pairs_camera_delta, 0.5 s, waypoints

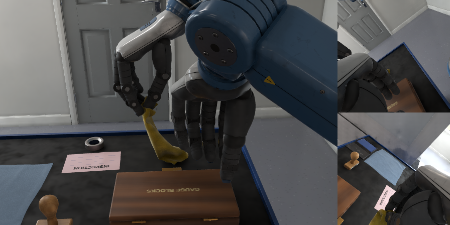R -50 -16 760, 2 92 38, -99 6 -10, 0, tips 22 62 174, 31 80 178, 5 76 176, -17 74 172, -39 76 155. L 89 77 583, 3 91 42, 6 42 -91, 36, tips 21 -38 176, 30 -95 178, 6 -95 178, -18 -96 173, -39 -99 155. Camera 453, -2 -90 -43

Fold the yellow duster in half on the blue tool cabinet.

R: position x=-36 y=+60 z=+24 rotation rx=-0.7 ry=-0.1 rz=+1.0 thumb thumb_x=+1 thumb_y=+15 thumb_z=-6 index index_x=-1 index_y=-14 index_z=-5 middle middle_x=+0 middle_y=-3 middle_z=-2 little little_x=-1 little_y=+1 little_z=+0 | L: position x=+1 y=+0 z=+0 rotation rx=+0.3 ry=-0.1 rz=+0.2 grip=+1 thumb thumb_x=+0 thumb_y=+1 thumb_z=+0 index index_x=+0 index_y=+0 index_z=+0 middle middle_x=+0 middle_y=+0 middle_z=+0 ring ring_x=+0 ring_y=+0 ring_z=+0 little little_x=+0 little_y=+0 little_z=+0
